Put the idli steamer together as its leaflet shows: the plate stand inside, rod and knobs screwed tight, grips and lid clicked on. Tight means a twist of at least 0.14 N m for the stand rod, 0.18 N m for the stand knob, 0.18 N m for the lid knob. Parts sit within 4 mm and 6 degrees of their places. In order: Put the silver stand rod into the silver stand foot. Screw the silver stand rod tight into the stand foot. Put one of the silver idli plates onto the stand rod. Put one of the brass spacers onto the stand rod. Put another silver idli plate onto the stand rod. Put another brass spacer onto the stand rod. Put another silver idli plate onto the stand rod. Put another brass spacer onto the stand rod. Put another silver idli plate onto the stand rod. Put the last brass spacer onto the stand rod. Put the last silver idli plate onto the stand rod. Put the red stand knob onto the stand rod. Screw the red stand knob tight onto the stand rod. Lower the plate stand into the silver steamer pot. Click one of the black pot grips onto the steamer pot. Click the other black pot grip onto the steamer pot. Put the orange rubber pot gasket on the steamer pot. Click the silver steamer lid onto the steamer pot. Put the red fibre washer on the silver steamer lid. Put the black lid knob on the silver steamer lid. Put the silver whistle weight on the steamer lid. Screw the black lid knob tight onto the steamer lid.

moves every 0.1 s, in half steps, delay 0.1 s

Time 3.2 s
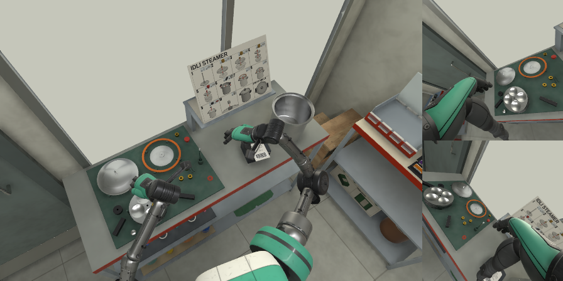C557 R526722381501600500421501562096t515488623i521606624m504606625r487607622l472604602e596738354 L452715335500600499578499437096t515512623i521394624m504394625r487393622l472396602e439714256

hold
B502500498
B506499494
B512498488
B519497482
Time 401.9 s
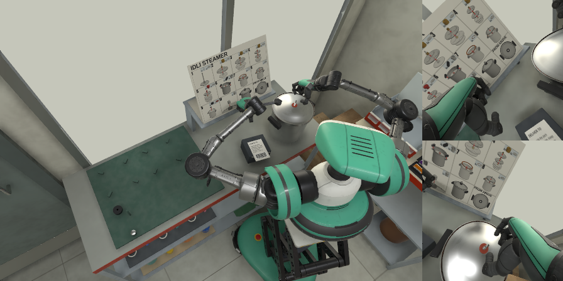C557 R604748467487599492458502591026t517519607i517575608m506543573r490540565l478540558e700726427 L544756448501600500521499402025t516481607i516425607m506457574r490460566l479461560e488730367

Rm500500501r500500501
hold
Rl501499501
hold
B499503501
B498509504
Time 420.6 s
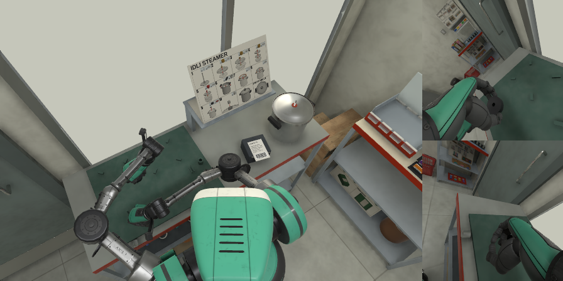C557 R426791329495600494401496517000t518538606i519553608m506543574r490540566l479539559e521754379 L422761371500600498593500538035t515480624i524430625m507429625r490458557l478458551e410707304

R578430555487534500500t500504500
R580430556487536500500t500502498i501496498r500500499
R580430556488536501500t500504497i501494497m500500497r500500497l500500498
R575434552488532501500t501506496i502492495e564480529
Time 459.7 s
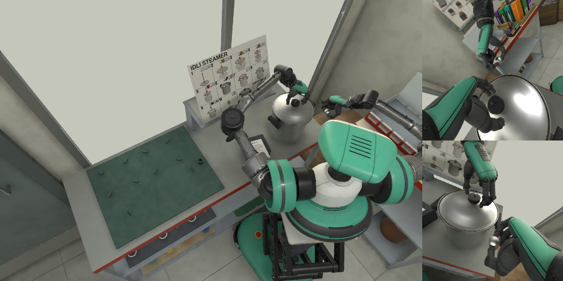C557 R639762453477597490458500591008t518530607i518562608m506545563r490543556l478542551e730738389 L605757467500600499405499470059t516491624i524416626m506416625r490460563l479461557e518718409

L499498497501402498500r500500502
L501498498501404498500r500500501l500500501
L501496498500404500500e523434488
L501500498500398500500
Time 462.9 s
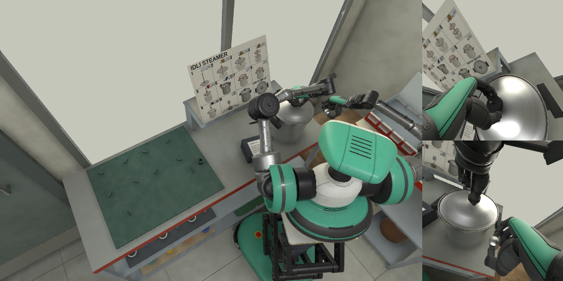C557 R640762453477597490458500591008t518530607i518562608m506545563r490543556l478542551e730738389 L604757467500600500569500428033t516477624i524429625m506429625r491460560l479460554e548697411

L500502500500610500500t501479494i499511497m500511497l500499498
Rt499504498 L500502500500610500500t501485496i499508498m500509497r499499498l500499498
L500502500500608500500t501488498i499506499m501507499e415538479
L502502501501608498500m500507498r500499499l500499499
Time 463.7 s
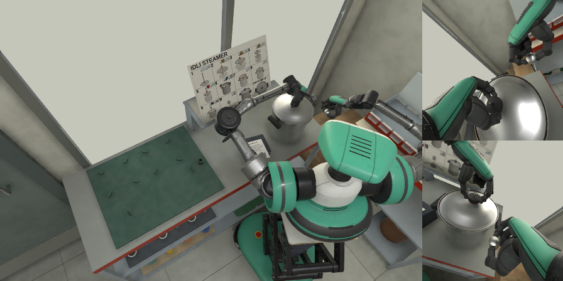C557 R639762453478597490458500591008t517530607i518563608m506545563r490543556l478542551e730738389 L604757467499600499428499431033t514478624i524430625m506429625r490458556l478459551e516711405

L501502503501598498500t503470491
L503502503500602500500
L503502503497608501500t502472492m499512496
L503502503497610501500t501475493i499511498m500511497e596520546
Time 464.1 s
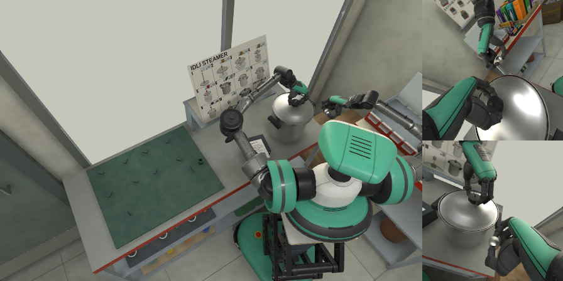C557 R639762453478597490458500591008t517530607i518563608m506545563r490543556l478542551e730738389 L604757467500600500400500507033t517478624i524430625m506430625r490457556l478459551e524722413

L505502504498610499500t499477494i499510498m500510497
L505502502500610500500t498478494m500509497
L504502500499594502500t497480495i498509498m499508498
L504502500499552502500t497482496
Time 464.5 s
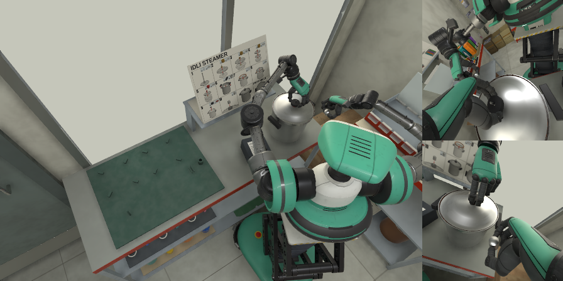C557 R639762453478597490458500591008t517530607i518563608m506545563r490543556l478542551e730738390 L605757467501600500427501569034t518478624i524429626m507429625r490457556l478459551e542723419

Lt496482496i498508498m500507498
hold
Lt496480495i499509498m500508497
Lt497479494i499510498m500509497
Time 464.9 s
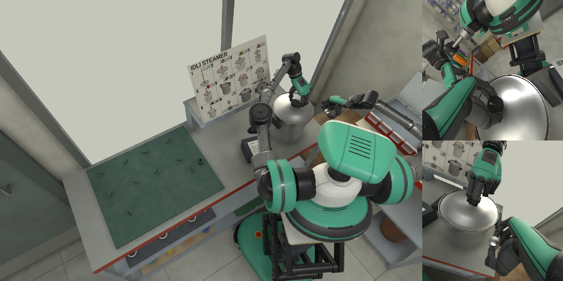C557 R639762453478597490458500591008t517530607i518563608m506545563r490543556l478542551e730738390 L605757467501600500438501578034t517479624i524429625m506429625r490457556l478459551e551723420

Lt498478494
Lt498477493i498511497m500510496
Lt498475493m499511496
L504500502t498485497i499507499m500507498
Lt500498500i500501500m500501500
L504498502t500501500i500499500m500499500
L504498502499498502500t500501500i500499500m500499500
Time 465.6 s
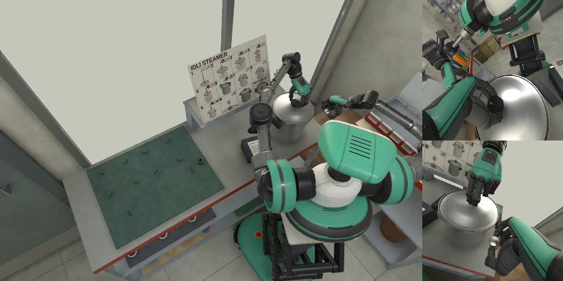C557 R639762453478597490458500591008t517530607i518563608m506545563r490543556l478542551e730738389 L605757468501600500438501578036t518479625i524428626m507428625r490457556l478459551e552722420

L502500501499482502500t499502500i500498500m500498500e477494496
L500500500499442502500t499502500i500498500m500497500
L497500497499408502500t498506500i500492500m500493500r500502502l500501501
L495500496500392500500t498510500i499489500m500490500r500501504l500501503e373500466
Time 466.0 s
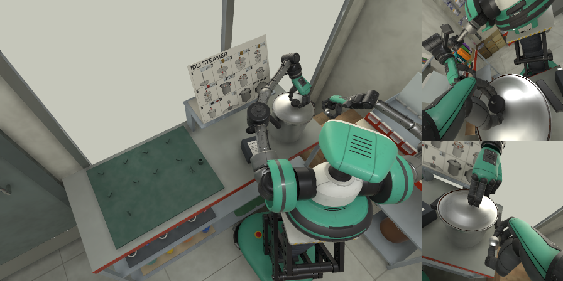C557 R640762453477597490458500591008t517530607i518563608m506545563r490543556l478542551e730738389 L606757468500600500424500566041t517482625i524426626m507426625r490457556l478459551e545722419

L497498497501388498500t498508500r500503505l501503504
L499498497501388498500i500496500m500495500r500501506l501501505
L502496496501390498500e429462454
L502496496501396498500r500499503l500500502e452436456
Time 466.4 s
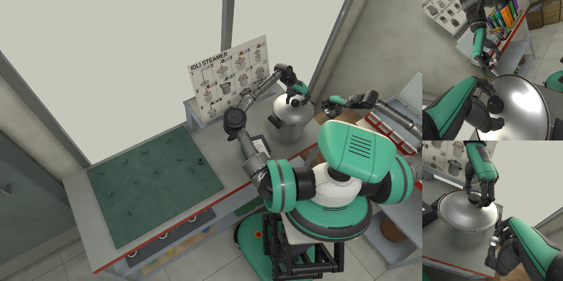C557 R639762453477597490458500591008t517530607i518563608m506545563r490543556l478542551e730738389 L605757468499600500400499492059t515491625i524416626m507416625r490460561l479461555e522720411

L500498496501402498500r500500502l500500502
Rt501504498 L499500497501404498500r500500502e499430473
L501500498501402498500l500500502
L500498500500398500500t500499500
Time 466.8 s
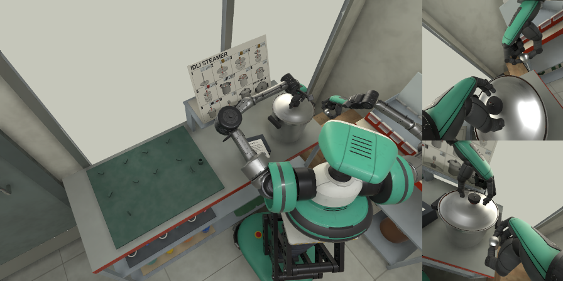C557 R639762453477597490458500591008t517530607i518563608m506545563r490543556l478542551e730738389 L605757467500600499439499421060t515491625i524415626m507416625r490460565l479461559e518703403

L500498500502394501500e564440505
L500500500501390503500
L499498502499388502500e599458519
L499498502499388502500
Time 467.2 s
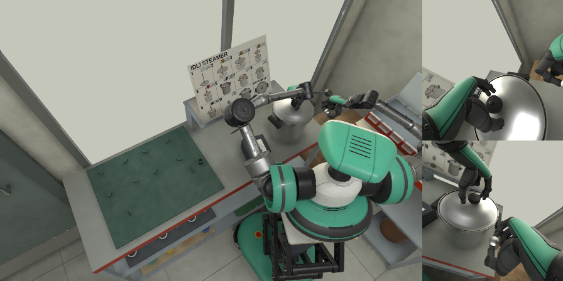C557 R639762453477597490458500591008t518530607i518562608m506545563r490543556l478542551e730738390 L605757467501600499502499400060t515491625i524415626m507416625r490460566l479461560e528695405

L500498500501388503500
L501500498499388502500e607502520
L503498499499388502500
L503496499499388502500e596542526
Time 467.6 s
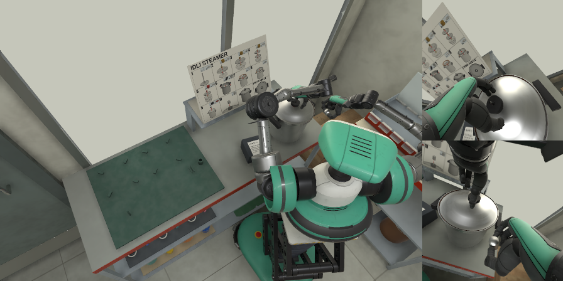C557 R639762453478597490458500591008t518530607i518562608m506545563r490543556l478542551e730738389 L604757467501600500581499441060t515491625i524415626m507416625r490460566l479461560e554693410

L502500496497390501500e579570534
L501502498497420501500
L499502497497464501500
hold
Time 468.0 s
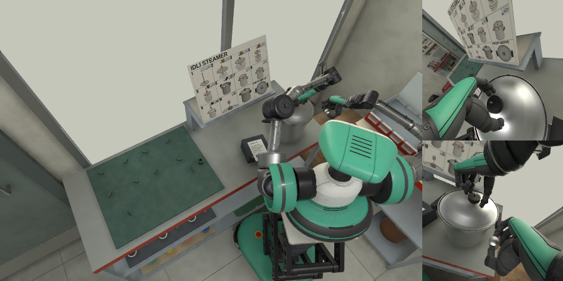C557 R640762453477597490458500591008t518530607i518562608m506545563r490543556l478542551e730738389 L605757467500600501600500500060t515491625i524415626m507416625r490460566l479461560e565702414

hold
hold
hold
L502498501m500501500
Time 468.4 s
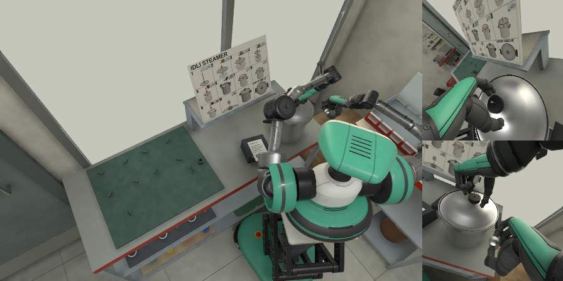C557 R639762453477597490458500591008t518530607i518562608m506545563r490543556l478542551e730738389 L605757467500600500600500504060t515491625i524415626m507416625r490460566l479461560e565703414

L502496501500502500500t500494500i500506500m500507500
L501496498t500489500i500511500m500512500
L499498497500502500500t500489500i500512500m500512500
Lt500490500i499506500m500505500
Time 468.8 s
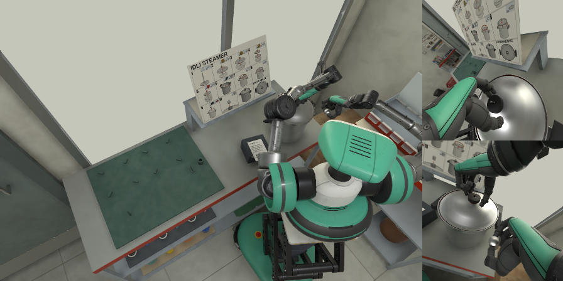C557 R640762453477597490458500591008t518530607i518562608m506545563r490543556l478542551e730738389 L605756467500600500600500503048t515485625i524421626m507422625r490460566l479461560e566703414

L500498500500502500500t500497500m499500500
Lt500501500i500502500m500501500
L500500500500502500500t501485496i499511498m500510497r500500499l500500499
L500500500500502500500t503468489i498519495m499518494r500500497l501500497
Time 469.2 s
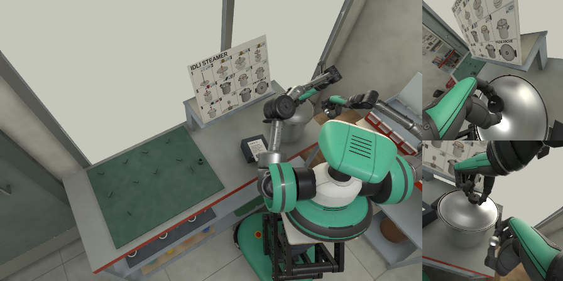C557 R639762453477597490458500591008t518530607i518562608m506545563r490543556l478542551e730738389 L605756467500600500600500502038t515479625i524426626m506426626r490460566l479461560e565703414

L500500500500502500500t504460484i497523493m499521492
L503508499500504500500t504464486i498521494m499518493r500500497l501499497
L501516498500512500500t504466487r500500497l501500498e489508506
L500516500500552500500t503471490i499518495m500515495l500500498
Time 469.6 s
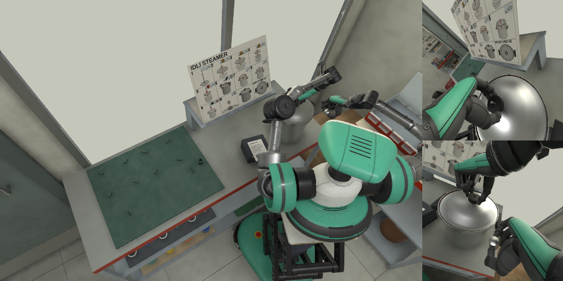C557 R640762453477597490458500591008t518530607i518562608m506545563r490543556l478542551e730738389 L605757467500600500600500499032t515476624i524428626m505429625r490460562l479460556e564703414

L501518503498594499500t502476493i498515496m500512496r500500497l500500498e428476494
L501518503498612499500t502479494i498513497m500511497l500500498e412470486
L502518501497616501500t503481496i498512498m500510498r500499497l500499498e398490487
L502518501497616501500i499511498m501509498l500499498e395504485
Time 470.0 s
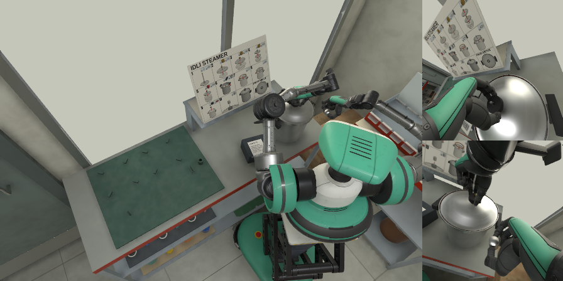C557 R639762453477597490458499591008t518530607i518562608m506545563r490543556l478542551e730738389 L604757467500600500585500447033t514477624i524429625m505430625r491460559l479460554e552698412

L502518501498616499500t503478494i499513497m500510497r499499498e391512479
L503516499500616500500t504477494r499499499l500499499
L503516497500614500500t505474493i499513497m500511497
L505516498497612501500t505470491i498516496m500513496r500498499l500499499
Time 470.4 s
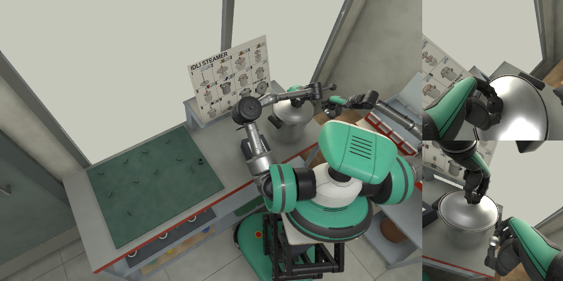C557 R639762453477597490458500591008t518530607i518562608m506545563r490543556l478542551e730738389 L604757467500600500517500402033t513478624i524429625m506430624r490459557l479459552e530699408

L505516498497610501500t505469490m500514496e435548483
L505516498498606499500e454548490
L503516499498602499500t506471491m500513496
L504516500498602499500e492580518
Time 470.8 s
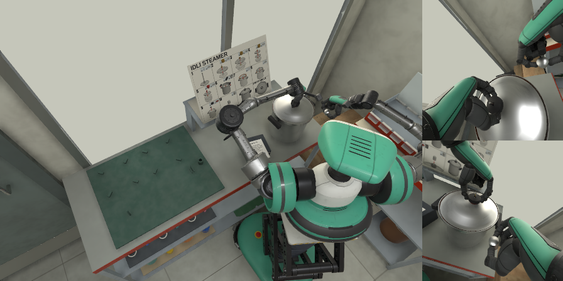C557 R639762453478597490458500591008t518530607i518562608m506545563r490543556l478542551e730738389 L604757467499600500442500419033t513478624i524430625m506430625r490457556l478458551e517708405

L504516500498604499500t506474493i499513497m500511497e515596531
L503516499498586499500t505477494i499511498m500509498e528576530
L503516499498546499500t504478495i499510498m500507498
Lt503480496i499510498m501506499
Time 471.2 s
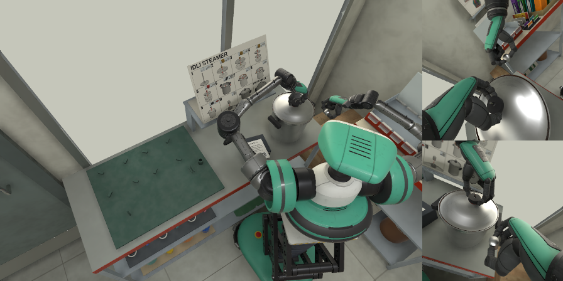C557 R639762453478597490458500591008t518530607i518562608m506545563r490543556l478542551e730738389 L605757468500600500402500478033t515479624i524430625m506431625r490457556l478458551e519724410

Lt501481496i499509498m501505499
Lt501481496
Lt502479495m500506498
Lt502475494i498511498m500507498
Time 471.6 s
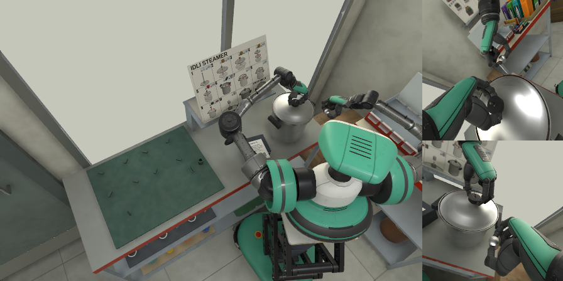C557 R639762453478597490458500591008t518530607i518562608m506545563r490543556l478542551e730738389 L605757468501600500402501480033t515479624i524430625m506431625r490457556l478458551e520725411

Lt503473493m500508498
Lt503472492i498512497m500509497
L503516499497514501500t503474493
L505516502497542501500i499512497
L505516502497564501500
L505516502498572499500
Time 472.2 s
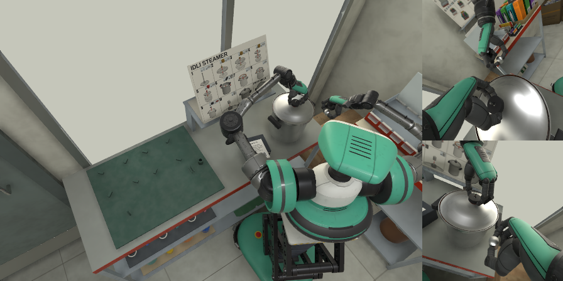C557 R639762453478597490458500591008t518530607i518562608m506545563r490543556l478542551e730738389 L605757468501600500400501499033t517479624i523430625m506432624r490457556l478458551e525727414

L506514501498560499500
L504514500498532499500t498474493m500507498
hold
Lt495474493m500505499
